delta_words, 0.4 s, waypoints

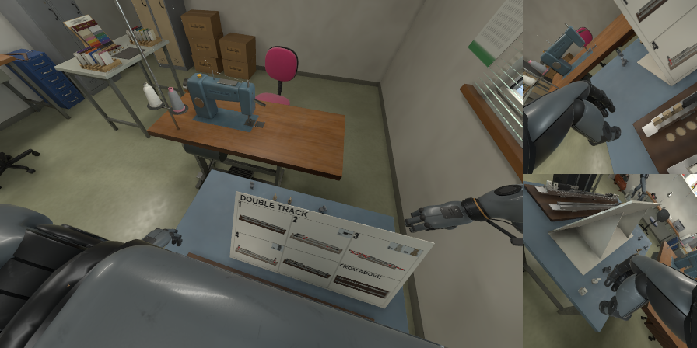R 542 589 199, 11 99 8, -99 10 5, 29, tips 17 24 123, 26 69 125, 6 69 125, -13 41 67. L -297 616 135, 0 100 -1, -30 0 -96, 29, tips 17 -24 124, 26 -70 125, 6 -70 125, -13 -40 67. Base. Camera 745, 0 81 59, 100 0 0

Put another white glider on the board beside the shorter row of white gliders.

R left 66 down 38 away 14 tipnear 5 ccw 28 tipleft 4 open 1t500500500i500500500r500500500 L right 0 open 1t500501500i500500500m500500500r500500499 B500500500
